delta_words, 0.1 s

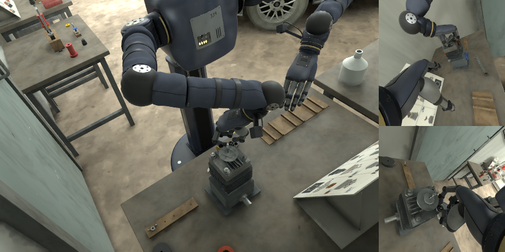R 15 689 531, 0 100 -1, -96 0 28, 1, tips 10 36 104, 28 59 108, 7 45 70, -10 41 62, -22 41 56. L 215 646 667, -14 98 -13, 50 18 85, 96, tips 15 14 122, 21 -109 123, 4 -109 124, -13 -109 121, -28 -107 100. Base. Camera 894, -12 74 66, 99 16 0

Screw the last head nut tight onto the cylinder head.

R down 2 away 1 tipaway 0 close 1t501504501i497494499m500500499r500500500l500500500 L right 0t500500500i500500500r500500500l500500499 B500500500
